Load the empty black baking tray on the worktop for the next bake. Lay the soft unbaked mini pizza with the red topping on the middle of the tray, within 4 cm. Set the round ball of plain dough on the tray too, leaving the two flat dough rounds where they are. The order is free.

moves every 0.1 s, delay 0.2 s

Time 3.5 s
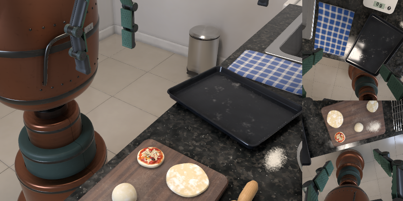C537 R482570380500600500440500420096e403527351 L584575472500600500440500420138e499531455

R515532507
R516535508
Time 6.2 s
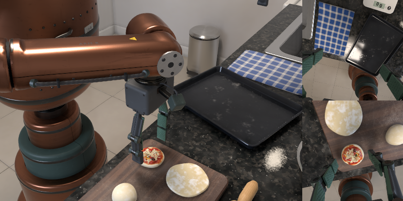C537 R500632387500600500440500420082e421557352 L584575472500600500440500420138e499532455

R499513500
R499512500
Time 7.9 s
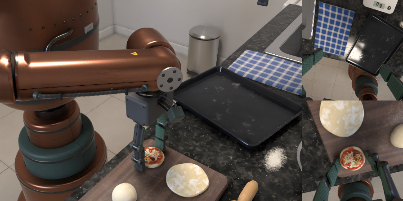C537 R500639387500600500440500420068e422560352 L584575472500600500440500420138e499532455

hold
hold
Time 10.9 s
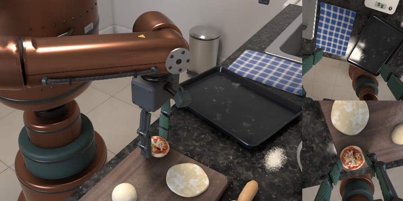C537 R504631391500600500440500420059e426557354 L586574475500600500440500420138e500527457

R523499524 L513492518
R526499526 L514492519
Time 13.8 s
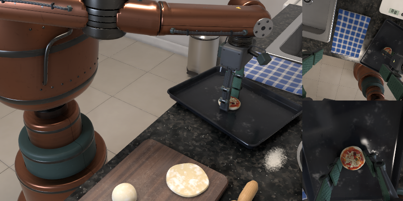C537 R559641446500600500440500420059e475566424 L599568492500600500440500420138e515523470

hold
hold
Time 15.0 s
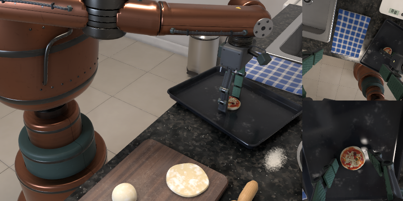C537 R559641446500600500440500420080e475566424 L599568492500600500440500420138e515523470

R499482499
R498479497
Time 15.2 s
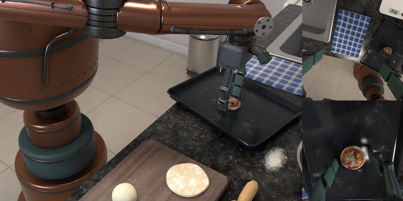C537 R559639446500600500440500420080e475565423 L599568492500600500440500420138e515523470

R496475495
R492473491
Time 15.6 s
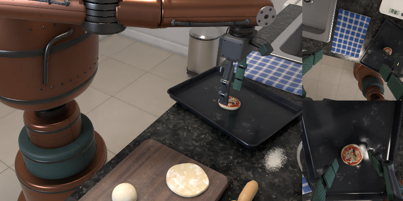C537 R558632445500600500440500420080e475560419 L599568492500600500440500420138e515523470

R474486469
R470491466
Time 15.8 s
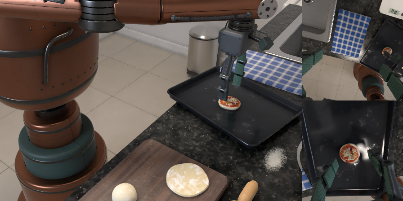C537 R556628442500600500440500420080e473558411 L599568492500600500440500420138e515523470

R467495463
R465497461
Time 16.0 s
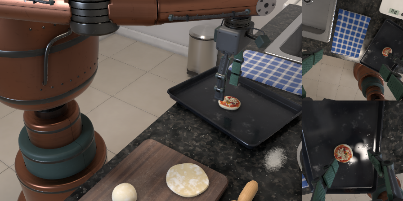C537 R551625437501600500440500420080e469557401 L599568492500600500440500420138e515523470

R463497458
R462496457
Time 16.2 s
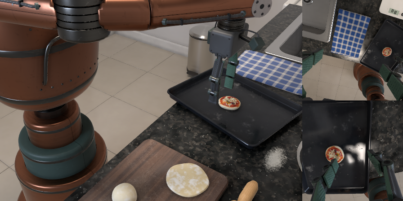C537 R546625430501600500440500420080e465556392 L599568492500600500440500420138e515523470

R461496455
R461498455
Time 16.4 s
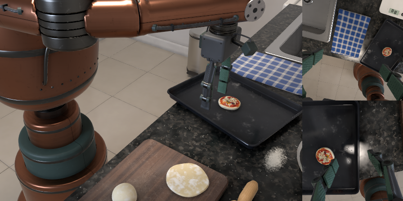C537 R540624423501600500440501420080e459555383 L599568492500600500440500420138e515523470

R461499453
R461500451
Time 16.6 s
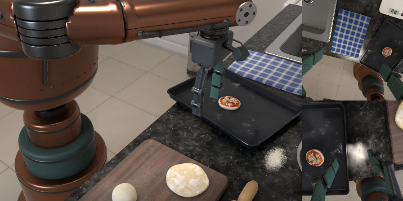C537 R533623416501600500440501420080e453555375 L599568492500600500440500420138e515523470

R461500451
R461501451
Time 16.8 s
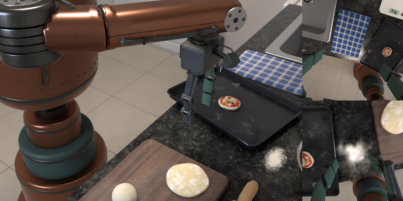C537 R526623408501600500440501420080e446554368 L599568492500600500440500420138e515523470

R462501454
R463500456
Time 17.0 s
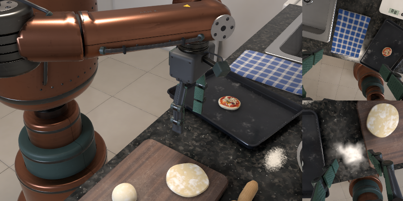C537 R520623399501600500440501420080e438554361 L599568492500600500440500420138e515523470

R464498457
R464496458
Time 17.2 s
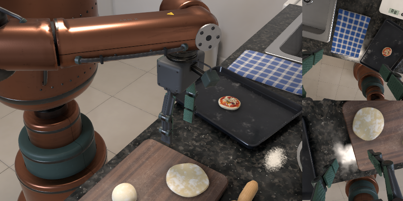C537 R513624391501600500440501420080e430554356 L599568492500600500440500420138e515523470

R466497460
R468498463
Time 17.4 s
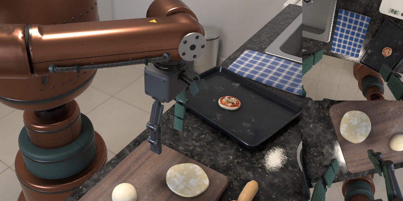C537 R507623383501600500440501420080e423554353 L599568492500600500440500420138e515523470

R470500465
R472501468 L500500501
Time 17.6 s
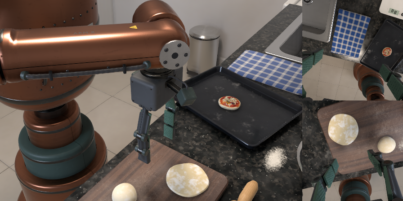C537 R502623378501600500440501420080e419553351 L599568492500600500440500420138e515523470

R475501470
R477503472
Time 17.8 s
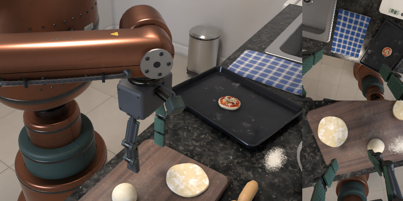C537 R496623370500600500440501420080e410553348 L599568492500600500440500420138e515523470

R481506477
R485510482
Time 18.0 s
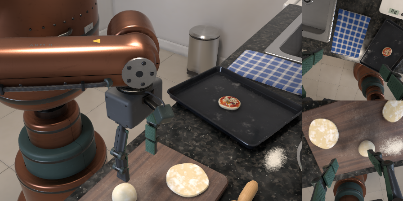C537 R491623365500600500440501420080e405553346 L599568492500600500440500420138e515523470

R490512489
R495512494
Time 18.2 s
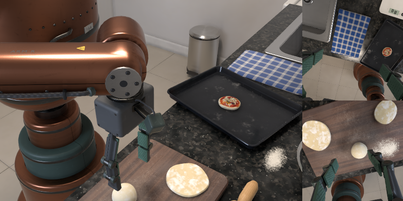C537 R488624361500600501440501420080e402554345 L599568492500600500440500420138e515523470

R498510497
R499508499
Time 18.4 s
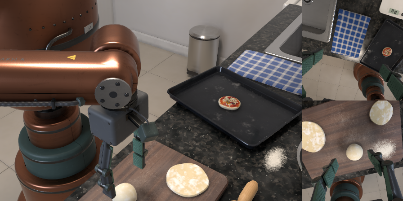C537 R487626359500600501440501420080e401554345 L599568492500600500440500420138e515523470

R500504500
hold
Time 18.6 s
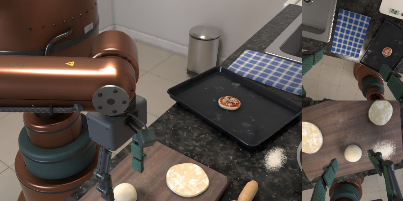C537 R486628359500600500440500420080e401555345 L599568492500600500440500420138e515523470

hold
hold
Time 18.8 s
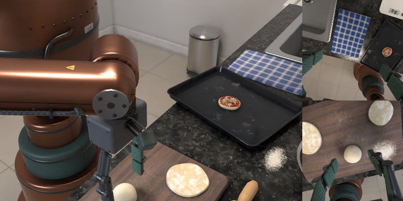C537 R486629359500600500440500420080e401555345 L599568492500600500440500420138e515523470

hold
R500501500
R500504500500500500496e499498500
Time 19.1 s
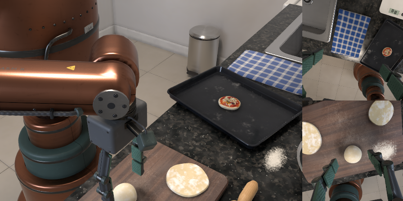C537 R486629359500600500440500420080e401555345 L599568492500600500440500420138e515523470

R500508500
R500511501500500500493
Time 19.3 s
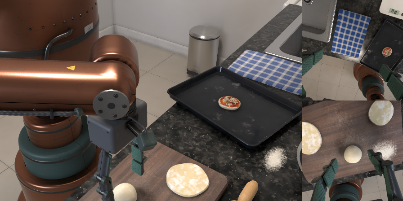C537 R486629359500600500440500420080e401555345 L599568492500600500440500420138e515523470

R500513501
R500515501500500500496
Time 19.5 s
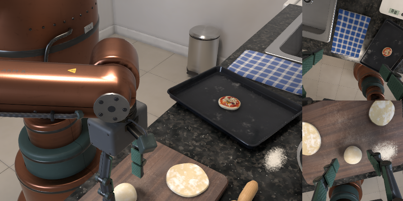C537 R486631359500600500440500420073e401555345 L599568492500600500440500420138e515523470

R500515500
R500514500
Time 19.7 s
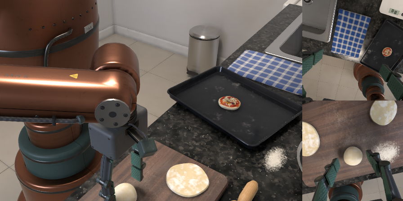C537 R487634359500600500440500420069e401557345 L599568492500600500440500420138e515523470

R499511500
R499507500
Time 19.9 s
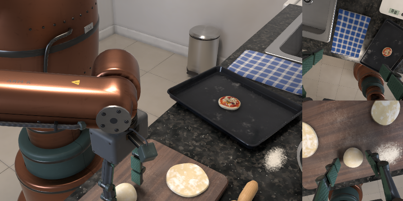C537 R487636359500600500440500420069e402558345 L599568492500600500440500420138e515523470

hold
R500501500
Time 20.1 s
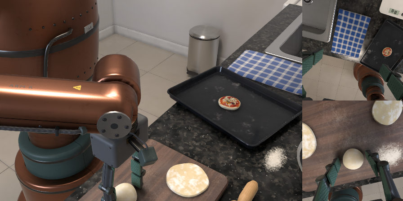C537 R486638359500600500440500420069e402559345 L599568492500600500440500420138e515523470

hold
R500500500500500500489
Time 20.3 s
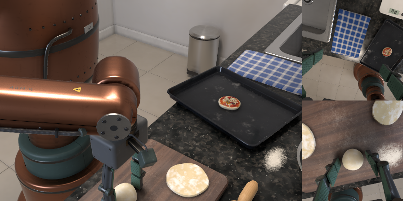C537 R486638359500600500440500420069e402559345 L599568492500600500440500420138e515523470

hold
hold
hold
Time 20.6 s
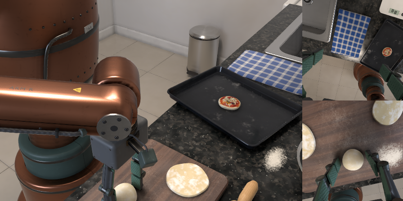C537 R487638359500600500440500420064e402559345 L599568492500600500440500420138e515523470

R500500501500500500494
hold
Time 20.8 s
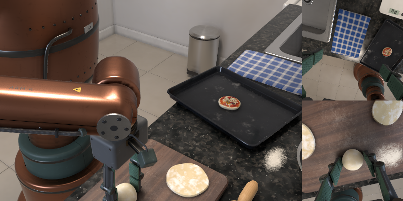C537 R486638359500600500440500420058e402559345 L599568492500600500440500420138e515523470

hold
hold
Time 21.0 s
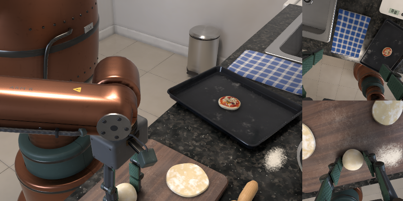C537 R487638359500600500440500420052e402559345 L599568492500600500440500420138e515523470

R499500500500500500496
hold
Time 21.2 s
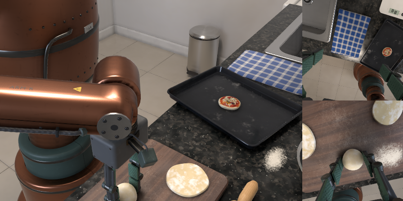C537 R487638359500600500440500420052e402559345 L599568492500600500440500420138e515523470

hold
hold
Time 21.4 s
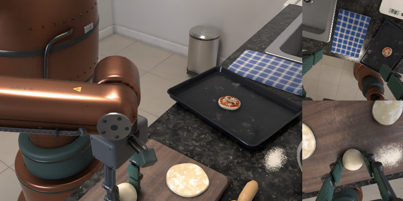C537 R486638359500600500440500420048e402559345 L599568492500600500440500420138e515523470

hold
hold
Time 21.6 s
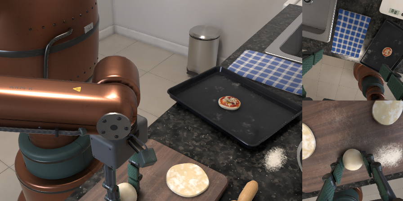C537 R486638359500600500440500420048e402559345 L599568492500600500440500420138e515523470

R500498500
R500496501
R501491501
R501488502
R502485502
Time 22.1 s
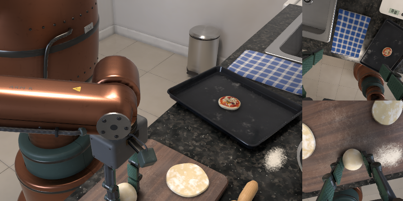C537 R486638359500600500440500420048e402558345 L599568492500600500440500420138e515523470

R501486503
R501488503
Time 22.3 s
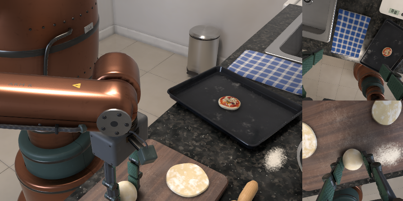C537 R487636359500600500440500420048e402558345 L599568492500600500440500420138e515523470

R501491503
hold
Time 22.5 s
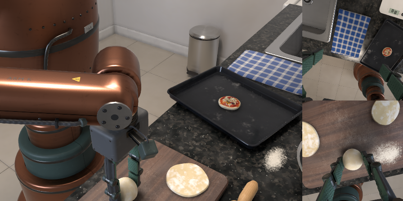C537 R487633360500600500440500420048e402556345 L599568492500600500440500420138e515523470

hold
hold
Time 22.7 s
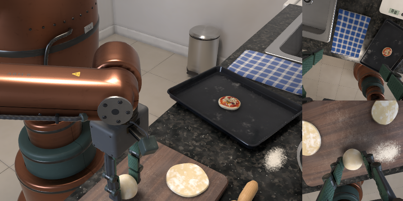C537 R487632360500600500440500420048e402556345 L599568492500600500440500420138e515523470

hold
R501499502
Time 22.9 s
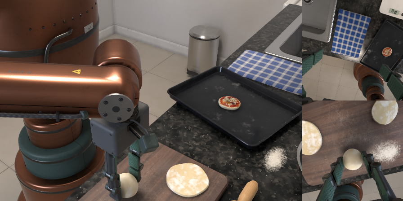C537 R487631360500600500440500420048e402556345 L599568492500600500440500420138e515523470

R502499504
R504499508
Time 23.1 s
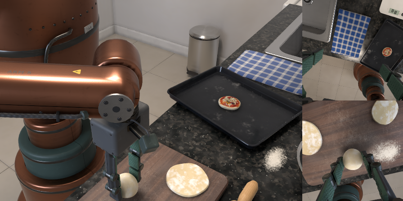C537 R487631360500600500440500420048e402556345 L599568492500600500440500420138e515523470

R506498512
R509498516
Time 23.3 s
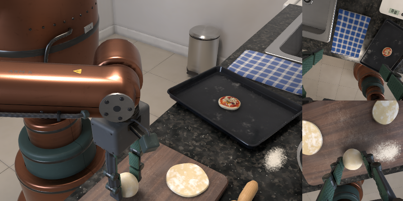C537 R488631361500600500440500420048e403556345 L599568492500600500440500420138e515523470

R511497520
R513498525
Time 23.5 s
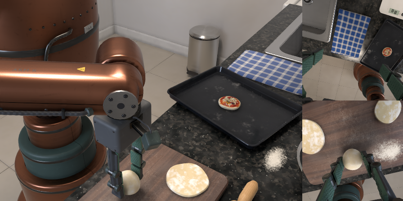C537 R489631363500600500440500420048e405556346 L599568492500600500440500420138e515523470

R514498529
R516498533
